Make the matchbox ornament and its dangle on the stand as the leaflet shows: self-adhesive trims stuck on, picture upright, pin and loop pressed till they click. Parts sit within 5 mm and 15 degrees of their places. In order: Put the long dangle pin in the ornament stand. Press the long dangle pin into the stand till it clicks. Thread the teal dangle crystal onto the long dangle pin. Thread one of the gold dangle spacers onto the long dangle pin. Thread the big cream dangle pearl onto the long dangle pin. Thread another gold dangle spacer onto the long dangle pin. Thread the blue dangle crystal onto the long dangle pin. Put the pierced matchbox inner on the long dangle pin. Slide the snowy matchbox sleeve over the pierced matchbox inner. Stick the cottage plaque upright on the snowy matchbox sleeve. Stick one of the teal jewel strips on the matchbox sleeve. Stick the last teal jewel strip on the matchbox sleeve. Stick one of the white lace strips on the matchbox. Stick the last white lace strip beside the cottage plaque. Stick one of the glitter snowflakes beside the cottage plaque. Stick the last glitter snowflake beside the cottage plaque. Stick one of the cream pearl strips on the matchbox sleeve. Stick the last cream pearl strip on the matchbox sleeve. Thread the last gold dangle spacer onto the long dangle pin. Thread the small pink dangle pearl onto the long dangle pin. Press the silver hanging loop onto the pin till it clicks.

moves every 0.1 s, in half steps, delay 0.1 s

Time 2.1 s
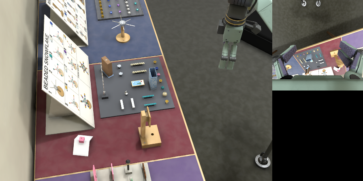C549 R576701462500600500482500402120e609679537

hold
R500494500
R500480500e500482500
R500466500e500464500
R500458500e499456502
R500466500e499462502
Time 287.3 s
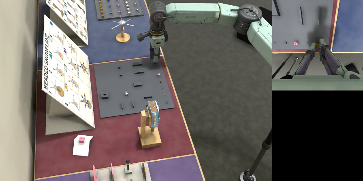C549 R519763527499600500483500599010e610708525

R496446409
R496444402
R497444401
R496446402
R497446401
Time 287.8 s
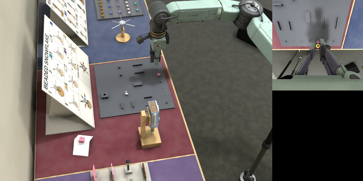C549 R519748503499600501483499599010e606700521

R497446401
R496446402
R496446402
R496446402
R496446402
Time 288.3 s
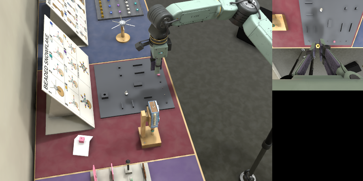C549 R518734477499600501483499599010e597691514

R495444400
R496448398
R495454395
R492462397
R491474400
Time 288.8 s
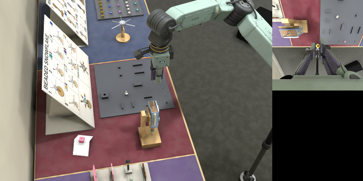C549 R517721450500600500483500599010e586682501

R489482404
R490490424
R494496453
R498500478
R498500493
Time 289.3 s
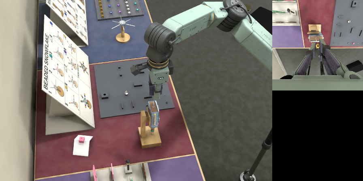C549 R515717431500600500483499599010e579679491

hold
hold
hold
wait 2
R497506501
R496512500
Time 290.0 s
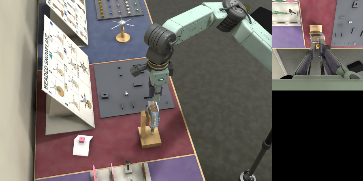C549 R515718431500600500483500599010e579680491

R494518500
R492522499
R494522498e492518503
R498522495
R501520487
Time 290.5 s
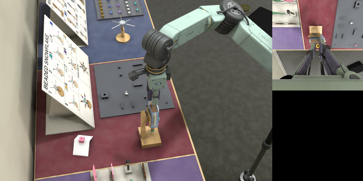C549 R513723431500600500483500599010e577683491

R500520483
R500520483
R501520487
R501516492
R501510498
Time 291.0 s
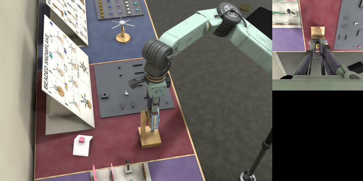C549 R513728427500600500483500599010e576685490

hold
R500502500500500500509
hold
R500500500
hold
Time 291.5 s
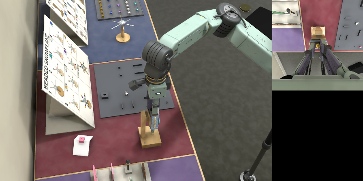C549 R513729427500600500483500599019e575685490

hold
hold
R500490500
R500476500
R500458500
R501448503
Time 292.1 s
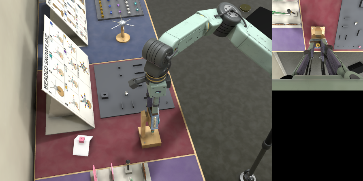C549 R513725427500600500483500599019e576683489

R503454514
R503476531500500500505
R506512558
R509540578
R509554589
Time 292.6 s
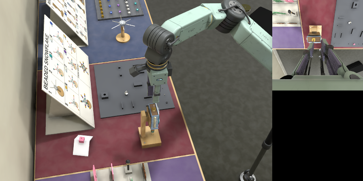C549 R514720436500600500483500599024e581683496

R510556592
R511556590
R512558592
R511556590
R510558592
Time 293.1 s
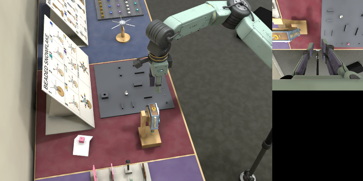C549 R517735460500600500483500599024e592692511

R511556590
R511556590
R511556590
R511558594
R510556592
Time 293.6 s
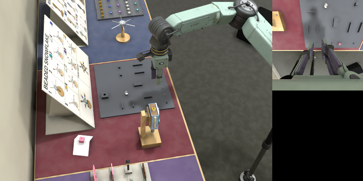C549 R520750484500600500483500599024e603701520

R511556590
R510554587
R510550581
R507538560
R504524540
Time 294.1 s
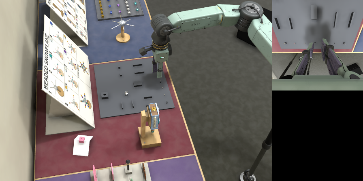C549 R523764506500600500483500599024e611708525

R500510517
hold
hold
hold
hold
hold
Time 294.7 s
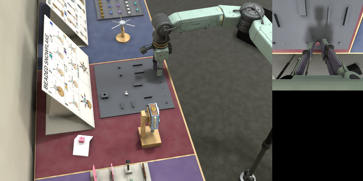C549 R523766509500600500483500599024e612709525

hold
R502510501
R502518501
R500524500
R500522500
R501516498
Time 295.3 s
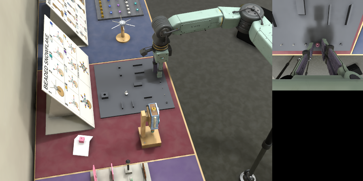C549 R523771509500600500483500599024e612711526

R500508500
R500504500
hold
R500500500500500500486
hold
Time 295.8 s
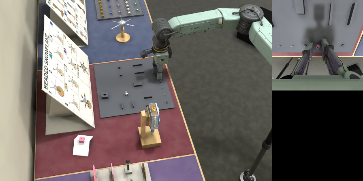C549 R523772509500600500483500599023e612711526

hold
hold
hold
hold
R500492500
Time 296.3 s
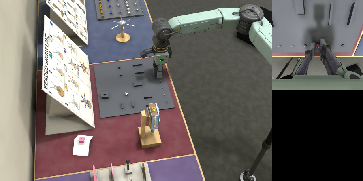C549 R523772509500600500483500599012e612711526

R500482500
R500466500
R498454493
R496446471e488482493
R495444447e483476489
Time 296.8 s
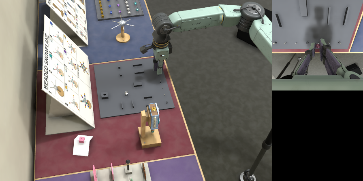C549 R523762507499600500483500599012e611707525

R490444424e474468484
R489440410e465464478
R489440406e462470477
R489440406e459466472
R489440406
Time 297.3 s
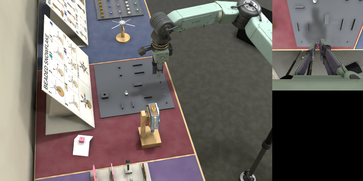C549 R520747485499600500483499599012e603699519

R489440404
R489440404
R489440406
R489438404
R489440404
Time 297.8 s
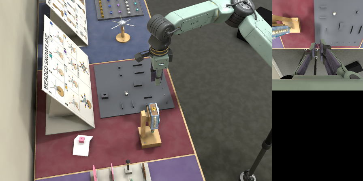C549 R517731459500600500483500599012e591688508

R490446407
R491450405
R492458403
R494468408
R499480429
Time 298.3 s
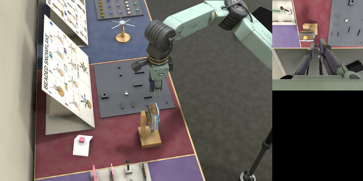C549 R515719435500600500483500599012e580681493

R499490451
R500498478
hold
hold
hold
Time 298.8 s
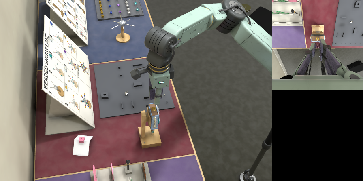C549 R515717428500600500483500599012e578679489

R500500500
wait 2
R496504499
R494510498
R491518496
R491522496
R494522498
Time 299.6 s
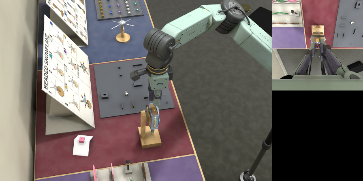C549 R514720427500600500483500599012e577681489

R498522499
R500524500
R500524500
R499518502
R499510502
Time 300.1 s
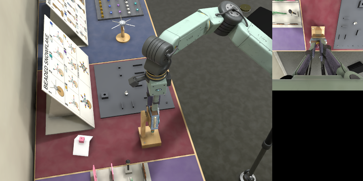C549 R513726427500600500483500599012e576683490

R500504500
R501502498500500500509
hold
R500500500
hold
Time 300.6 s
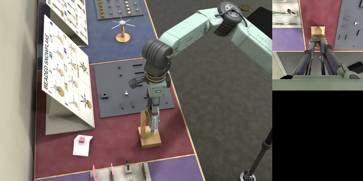C549 R513727427500600500483500599021e576684490

hold
hold
R500490500
R500476500
R500460500
R498452506500498500500
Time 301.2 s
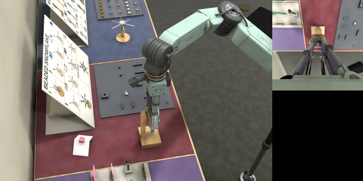C549 R513724427500600500483500599021e576682489

R488472525500492500500
R479500545500488500505
R469530565500486500500
R462548578500482500500
R460560583500480500497
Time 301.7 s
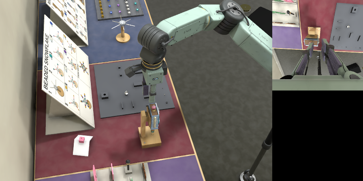C549 R508722438500600500474500597026e578685493

R461562579500480500500
R463562576500480500500
R463566576500480500500
R464570572502482501500
R467574571502482501500
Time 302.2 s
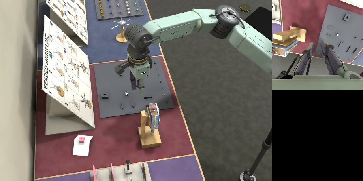C549 R498739458501600499457501590023e577695498

R467576571501482503500
R467576569499484502500
R470572563500486500500
R472566556502486501500
R477548543501488503500
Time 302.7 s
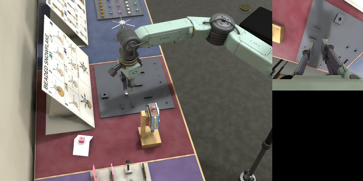C549 R490758476501600499444501583023e576706500

R486530527501492503500
R493514512
hold
hold
hold
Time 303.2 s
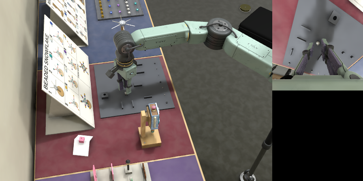C549 R487764481500600500440500580023e576709500

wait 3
R500508500
R500518500500498500500
R500532500
R500534500500498500500
R500528500
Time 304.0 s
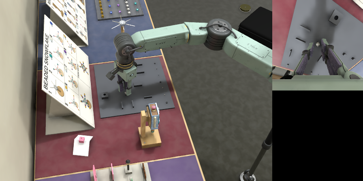C549 R487769481500600500439500579023e576711501

R500516500
R500508500
hold
hold
R500500500500500500483
hold
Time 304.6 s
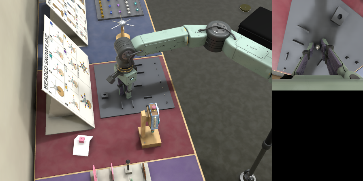C549 R487772481500600500439500579023e576712501

hold
hold
hold
hold
hold
